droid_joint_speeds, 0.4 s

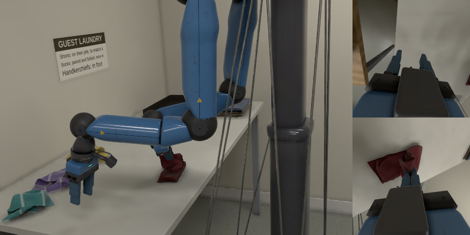R joints -49 3 83 -29 -110 26, 346 -66 82, 9 -59 -80, 29 -75 59, 6. L joints 24 -5 104 4 -88 -20, 421 351 107, 21 1 -98, 6 -100 0, 50. Torso joints 833. Base. Camera -318 1105 601, 45 -85 -27, -89 -45 -8

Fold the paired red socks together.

[0.02, -0.02, 0.04, -0.01, -0.01, -0.03, 0.93, 0.00, 0.00, 0.00, 0.00, 0.00, 0.00, 0.46, 0.000, 0.000, 0.000, 0.000]
